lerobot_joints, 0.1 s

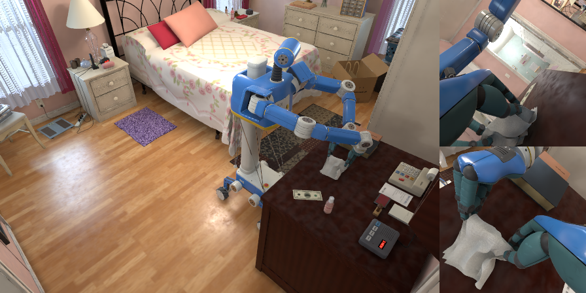R joints 89 20 -86 45 111 -81 -51, 629 -16 900, -11 -46 -88, -8 89 -45, 1, tips 16 40 123, 21 56 125, 5 55 124. L joints 62 57 -82 101 0 27 61, 517 -14 901, 14 -65 -75, 5 76 -65, 0, tips 13 -39 125, 17 -52 126, 6 -45 62. Torso joints 572. Base. Camera 1011 -1387 2121, -55 51 -66, 69 72 -2
{"right_j1.pos": 89.2, "right_j2.pos": 20.1, "right_j3.pos": -85.6, "right_j4.pos": 45.0, "right_j5.pos": 111.5, "right_j6.pos": -80.5, "right_j7.pos": -51.4, "right_grip.pos": 1, "right_thumb_x.pos": 16.0, "right_thumb_y.pos": 39.9, "right_thumb_z.pos": 122.9, "right_index_x.pos": 21.3, "right_index_y.pos": 55.9, "right_index_z.pos": 124.9, "right_middle_x.pos": 4.6, "right_middle_y.pos": 55.0, "right_middle_z.pos": 124.4, "left_j1.pos": 62.3, "left_j2.pos": 56.7, "left_j3.pos": -81.5, "left_j4.pos": 100.6, "left_j5.pos": -0.2, "left_j6.pos": 26.6, "left_j7.pos": 60.6, "left_grip.pos": 0, "left_thumb_x.pos": 13.5, "left_thumb_y.pos": -39.4, "left_thumb_z.pos": 125.2, "left_index_x.pos": 16.7, "left_index_y.pos": -51.7, "left_index_z.pos": 125.7, "left_middle_x.pos": 6.5, "left_middle_y.pos": -45.3, "left_middle_z.pos": 62.5, "t1.pos": 571.7, "forward.pos": 0.0, "left.pos": 0.0, "turn_left.pos": 0.0}

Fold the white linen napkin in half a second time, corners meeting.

{"right_j1.pos": 88.6, "right_j2.pos": 21.2, "right_j3.pos": -84.8, "right_j4.pos": 46.4, "right_j5.pos": 111.8, "right_j6.pos": -79.5, "right_j7.pos": -51.6, "right_grip.pos": 0, "right_thumb_x.pos": 16.3, "right_thumb_y.pos": 51.0, "right_thumb_z.pos": 118.9, "right_index_x.pos": 20.5, "right_index_y.pos": 46.6, "right_index_z.pos": 121.2, "right_middle_x.pos": 3.9, "right_middle_y.pos": 52.6, "right_middle_z.pos": 123.0, "left_j1.pos": 62.1, "left_j2.pos": 56.7, "left_j3.pos": -81.5, "left_j4.pos": 100.5, "left_j5.pos": -0.2, "left_j6.pos": 26.7, "left_j7.pos": 60.4, "left_grip.pos": 0, "left_thumb_x.pos": 16.1, "left_thumb_y.pos": -58.5, "left_thumb_z.pos": 118.1, "left_index_x.pos": 20.1, "left_index_y.pos": -33.5, "left_index_z.pos": 117.9, "left_middle_x.pos": 6.4, "left_middle_y.pos": -44.7, "left_middle_z.pos": 63.0, "t1.pos": 571.7, "forward.pos": 0.0, "left.pos": -0.1, "turn_left.pos": 0.0}
